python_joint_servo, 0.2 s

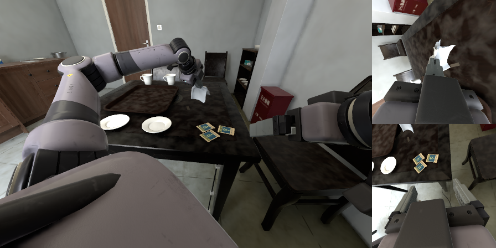R joints 110 13 -84 104 -98 56 -130, 407 121 913, 37 65 -67, 80 -59 -12, 94. L joints -32 108 45 95 78 -63 -55, 536 509 904, 68 22 -70, -69 -12 -71, 2. Torso joints 136. Camera 113 70 1080, 52 66 -55, 79 -62 0
right.servo_j([1.923, 0.230, -1.467, 1.817, -1.703, 0.972, -2.265])
right.gripper.move(0.094)
left.servo_j([-0.564, 1.887, 0.777, 1.656, 1.365, -1.092, -0.961])
left.gripper.move(0.002)
torso.move(0.136)

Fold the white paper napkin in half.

right.servo_j([1.923, 0.229, -1.466, 1.814, -1.700, 0.972, -2.268])
left.servo_j([-0.674, 1.869, 0.775, 1.637, 1.106, -0.898, -0.722])
left.gripper.move(0.003)
